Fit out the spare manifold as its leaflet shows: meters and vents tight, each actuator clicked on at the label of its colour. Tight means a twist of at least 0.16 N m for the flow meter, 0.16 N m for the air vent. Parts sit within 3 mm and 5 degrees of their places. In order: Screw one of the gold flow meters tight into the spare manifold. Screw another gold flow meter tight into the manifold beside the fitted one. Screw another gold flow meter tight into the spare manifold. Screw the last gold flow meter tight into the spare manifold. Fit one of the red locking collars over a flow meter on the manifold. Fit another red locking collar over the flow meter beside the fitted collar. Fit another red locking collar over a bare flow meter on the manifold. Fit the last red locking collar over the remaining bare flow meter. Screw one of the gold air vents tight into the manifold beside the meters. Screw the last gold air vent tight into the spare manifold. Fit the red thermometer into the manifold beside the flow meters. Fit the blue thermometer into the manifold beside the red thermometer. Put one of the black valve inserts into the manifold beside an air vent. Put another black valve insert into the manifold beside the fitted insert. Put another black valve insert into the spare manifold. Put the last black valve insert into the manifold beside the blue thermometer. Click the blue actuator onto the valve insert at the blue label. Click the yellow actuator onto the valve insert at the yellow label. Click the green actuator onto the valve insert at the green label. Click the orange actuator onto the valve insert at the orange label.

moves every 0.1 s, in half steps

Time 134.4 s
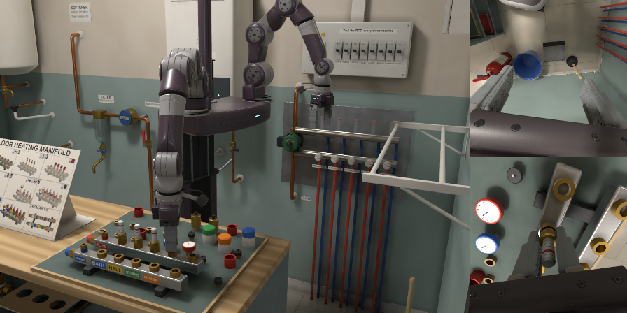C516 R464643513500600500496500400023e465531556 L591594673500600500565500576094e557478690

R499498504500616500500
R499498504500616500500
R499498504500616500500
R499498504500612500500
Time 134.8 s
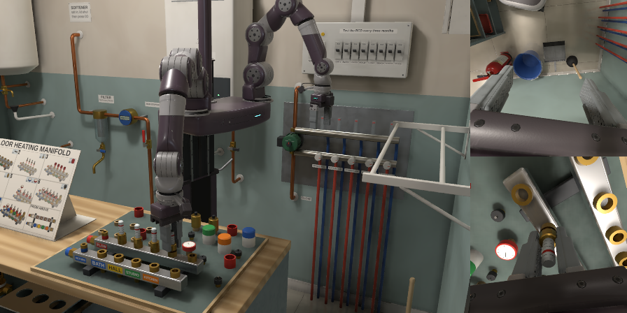C516 R464643514500600500423500436023e465531556 L591594673500600500565500576094e557478690

R499498504500590500500
R499498504500564500500
R499498504500534500500
R499498504500512500500
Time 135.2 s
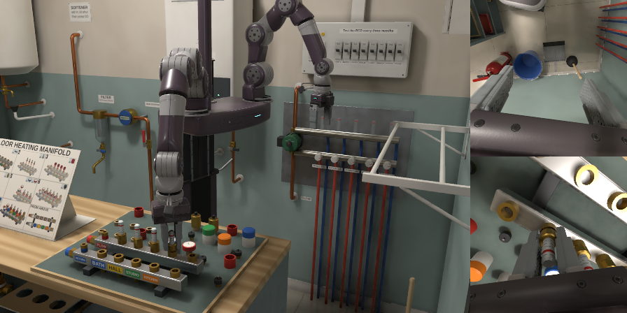C516 R464643514500600500404500471023e465531556 L591594673500600500565500576094e557478690

hold
hold
R499498504500500500514
R499498504500500500512
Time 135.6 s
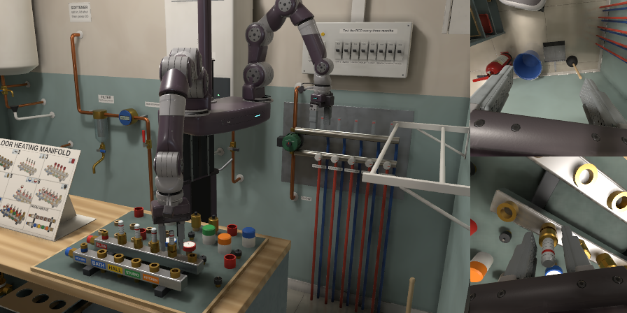C516 R464644514500600500404500472037e465531556 L591594673500600500565500576094e557478690

hold
R499498502500498500500
R499498502500484500500
R499496502500456500500
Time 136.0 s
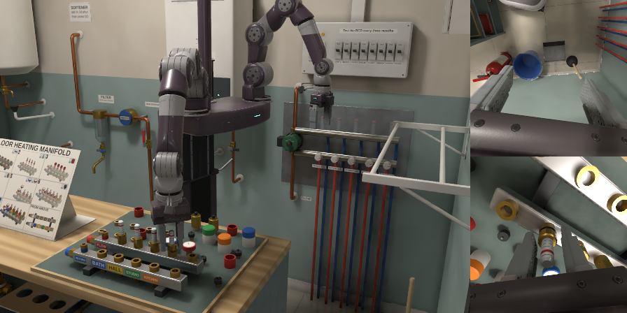C516 R464644514500600500407500464035e465531556 L591594673500600500565500576094e557478690

R499496502500426500500
R499496502500400500500
R499498502500386500500
R501498503500382500500
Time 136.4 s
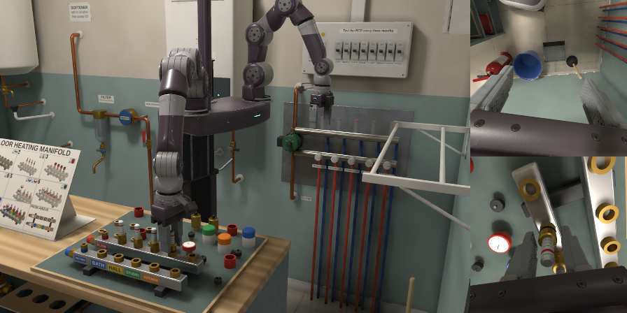C516 R464643514500600500454500411035e465531556 L591594673500600500565500576094e557478690

R501498503500380500500
R499496502500380500500
R499496504500380500500
R499498504501382498500
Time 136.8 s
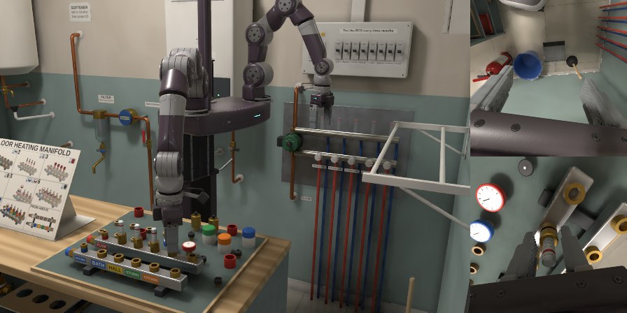C516 R464643514499600500538500407035e466531556 L591594673500600500565500576094e557478690

R501498503501382498500
R499498502500380500500
R499498502500380500500
R501498503500382500500
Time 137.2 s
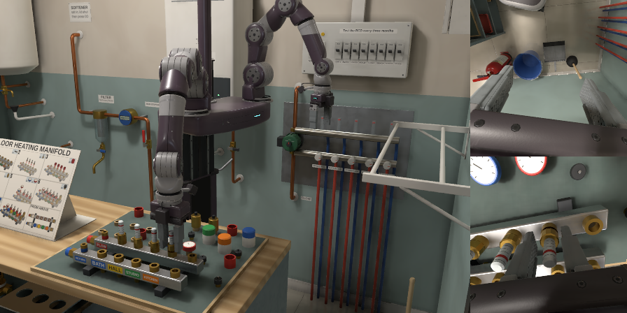C516 R464644513500600500595500468035e465531556 L591594673500600500565500576094e557478690

R501498503500382500500
R500498504500380500500
R500498504500380500500
R499496504500380500500
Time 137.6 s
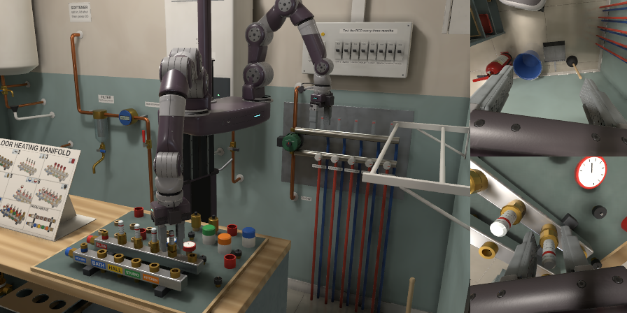C516 R464644514500600500586500551035e465531556 L591594673500600500565500576094e557478690

R499496502500382500500
R501498503500382500500
R501498503500380500500
R499498502500380500500
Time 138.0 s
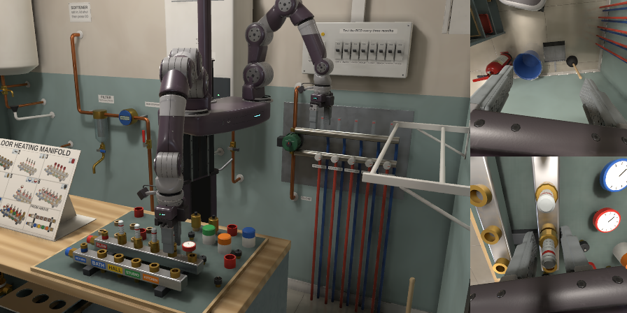C516 R464644513500600500517500599035e466531556 L591594673500600500565500576094e557478690

R499498502498382499500
R499498502498382499500
R499496502500382500500
R499496502500380500500
